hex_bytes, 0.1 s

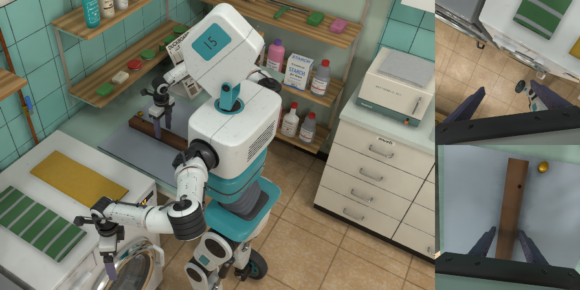R -183 1398 1482, 0 100 0, 52 0 86, 66. L -277 1307 771, 0 100 -1, -9 1 100, 128. Base. Camera 2254, 3 71 71, 100 -5 0

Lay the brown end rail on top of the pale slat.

7FF7F285D8008008007BB800800800800800800000800800800
